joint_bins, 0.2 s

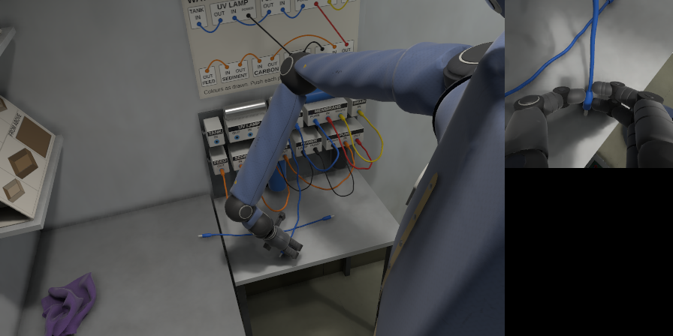R joints 73 37 -131 93 -69 -25 -12, 555 -453 739, -12 -47 -87, -97 23 0, 8, tips 0 -17 159, 15 14 160, -15 15 161. Torso joints 933. Base. Camera 152 473 1883, 38 -70 -61, -91 -41 -9

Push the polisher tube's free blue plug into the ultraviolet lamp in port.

128 128 128 128 128 128 128 16 128 125 128 128 126 128 128 131 128 128 128 128 128
